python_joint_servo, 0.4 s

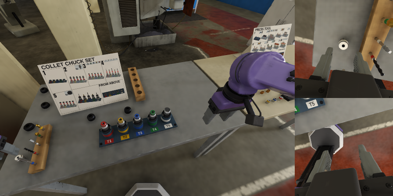R joints 154 68 50 131 -24 -113 82, 356 -247 1103, 1 0 -100, 19 -98 0, 59. L joints 129 125 66 112 -57 -134 58, 278 586 950, 0 0 -100, 33 -95 0, 45. Torso joints 759. Base. Head 0 49. Camera 128 0 1472, 66 0 -75, 0 -100 0
right.servo_j([2.688, 1.192, 0.869, 2.284, -0.421, -1.978, 1.423])
right.gripper.move(0.059)
left.servo_j([2.243, 2.184, 1.154, 1.960, -0.989, -2.345, 1.019])
left.gripper.move(0.045)
torso.move(0.759)
base.move(0.000, 0.000, 0.000)
head.move(-0.001, 0.849)

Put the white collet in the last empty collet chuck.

right.servo_j([2.688, 1.191, 0.869, 2.283, -0.420, -1.979, 1.423])
left.servo_j([2.265, 2.199, 1.125, 1.960, -1.023, -2.331, 1.002])
